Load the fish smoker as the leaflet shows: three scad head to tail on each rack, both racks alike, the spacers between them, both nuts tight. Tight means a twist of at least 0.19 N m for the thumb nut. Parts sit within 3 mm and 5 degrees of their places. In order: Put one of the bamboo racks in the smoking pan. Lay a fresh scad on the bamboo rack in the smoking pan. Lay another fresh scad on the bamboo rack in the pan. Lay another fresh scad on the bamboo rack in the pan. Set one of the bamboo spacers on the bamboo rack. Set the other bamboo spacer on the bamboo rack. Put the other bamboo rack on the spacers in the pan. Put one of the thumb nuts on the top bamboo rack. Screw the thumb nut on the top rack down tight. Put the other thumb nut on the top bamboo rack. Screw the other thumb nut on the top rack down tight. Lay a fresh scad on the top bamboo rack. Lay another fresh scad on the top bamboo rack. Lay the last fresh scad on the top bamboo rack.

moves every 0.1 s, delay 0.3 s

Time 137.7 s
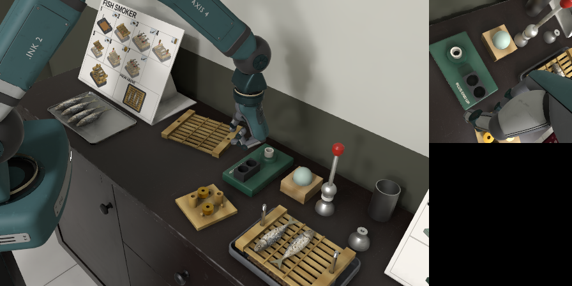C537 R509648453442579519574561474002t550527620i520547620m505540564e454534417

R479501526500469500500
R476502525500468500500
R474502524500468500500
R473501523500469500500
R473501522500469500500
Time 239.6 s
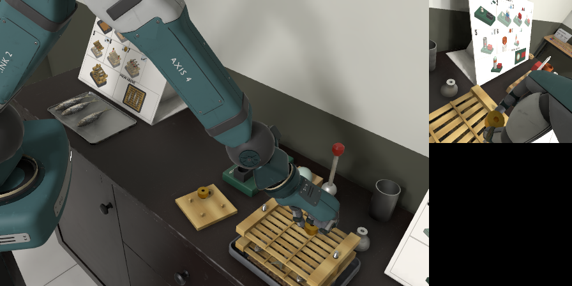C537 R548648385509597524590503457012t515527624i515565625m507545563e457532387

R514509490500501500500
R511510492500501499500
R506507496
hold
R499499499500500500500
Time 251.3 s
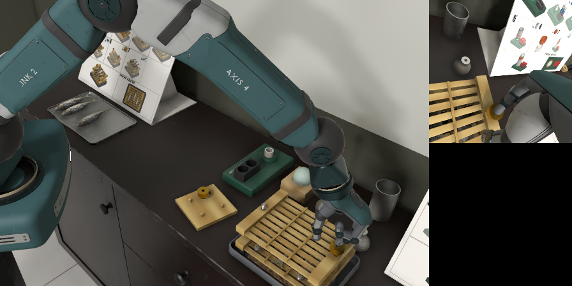C537 R555652382474597502596526491016t515523624i517565625m506543574e468542386

R498502494i499505501
R498502496500501501500i499506501
Ri498507501
Ri498507500
Ri498508500
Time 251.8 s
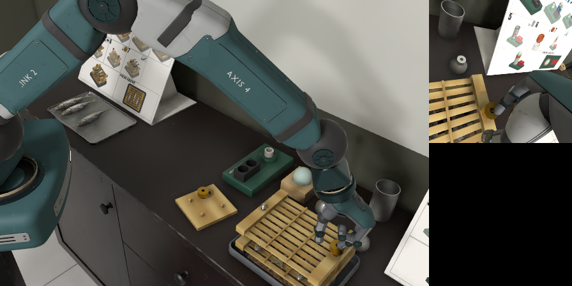C537 R555652380475597503596526489017t515523624i517566625m506543574e468542385

Ri498508501
R500502498499498500500t500497500i498511501
R500500499497493499500i498512501
R500499501496489499500i498513501
R500499502495488499500
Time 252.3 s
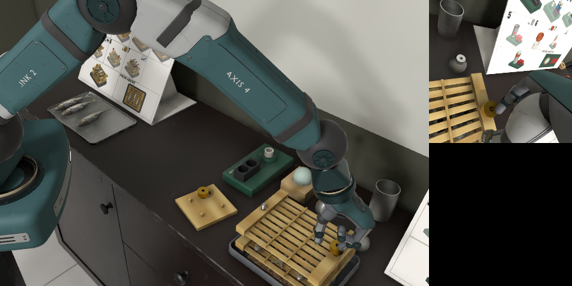C537 R554652380474597502596526490018t515523624i515568625m506543574e468542385

R500499502495487499500
R500499503494486498500i501496500
R501499503494485498500i501493500
R501499503493485497500i501493500
R501500503493485496500
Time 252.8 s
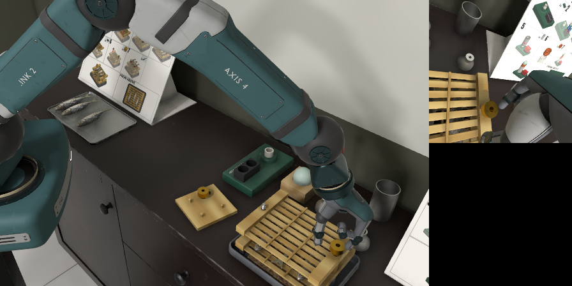C537 R555651380479597487597523510027t515520624i514580626m506543574e467541386

R500501503493485496500
R500501503492485496500
R501501504492485495500
R501501504492486493500
R500502504492487493500
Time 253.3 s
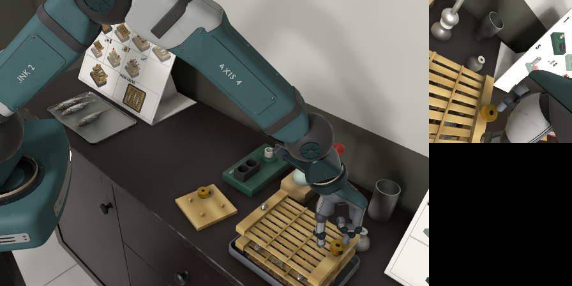C537 R555651381492595469592520535024t515520624i515574626m506543574e466540388

R501502503492487492500
R501503503491488491500
R500504502492489491500
R499504502492490491500
R499506501492491490500
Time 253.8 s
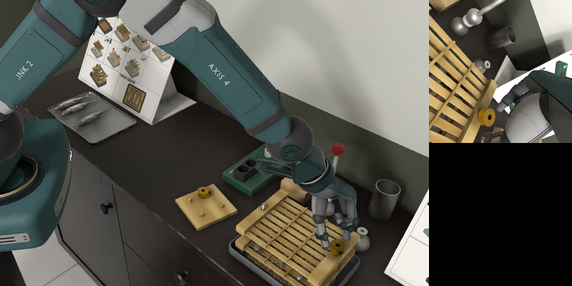C537 R557652382515588455582514555024t515520624i515574626m506543574e464538390

R499508501492492490500
R499509501494494492500
R499510501496496495500
R499508500497497497500
hold
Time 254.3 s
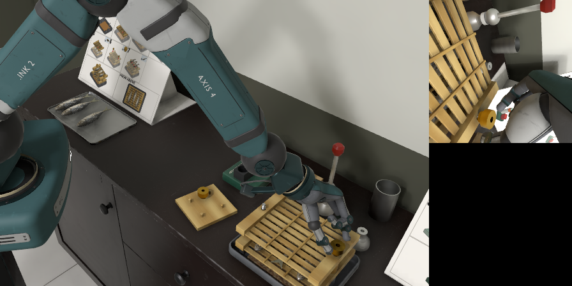C537 R557655382537576447575509566024t515520624i515574626m506543574e466539390

R500501500
hold
hold
Rt500509500i500493499
hold
Rt500504500i500494500
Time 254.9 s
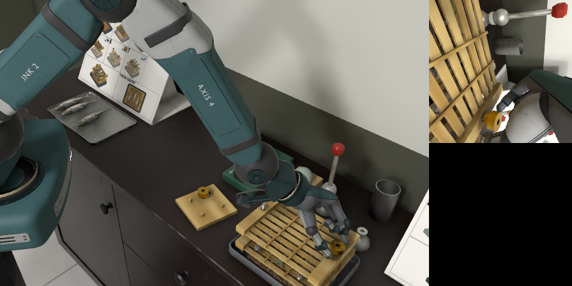C537 R557657382541574446573509567024t515520624i515574626m506543574e467541390

Rt500503500i500496500
Rt500498500i500496500
Rt501505499i501495499
Rt501511497i502490497m500500497
Rt501516496i502486496
Rm500500497
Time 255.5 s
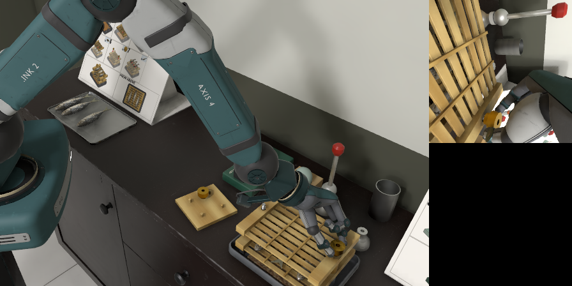C537 R558657383541574446573509567012t516528624i516566625m506543573e467541391

Ri502486496m500500497
Rm500500497
Rm500500497
Rm500500497
R500500500502501501500
R501499500505504504500m500500497
R501499500507506506500
R501498500507507506500
